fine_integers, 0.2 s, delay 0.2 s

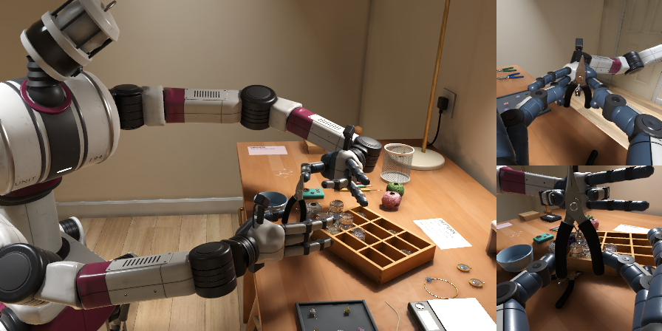R 769 218 110, -3 100 -4, 100 3 0, 45, tips 0 -32 145, 23 78 145, 0 30 146, -23 78 145. L 766 302 165, 6 -100 7, -100 -6 -1, 31, tips 0 25 145, 23 -101 131, 0 -24 147, -23 -103 129. Camera 1234 -458 576, -60 70 -39, 76 66 0
76929,21780,11001,-12148,-12580,-11656,4462,0,-3202,14480,2303,7794,14522,0,3030,14633,-2303,7807,14544,76577,30157,16506,11990,-11362,12905,3137,0,2516,14482,2303,-10064,13097,0,-2390,14661,-2303,-10260,12892

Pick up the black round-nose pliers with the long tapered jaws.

76969,21774,11138,-12065,-12552,-11648,3013,0,-2085,14266,2303,7760,14537,0,1343,14238,-2303,7798,14551,76634,29986,16555,11994,-11358,12912,3097,0,2508,14490,2303,-10359,12803,0,-2365,14613,-2303,-10236,12867
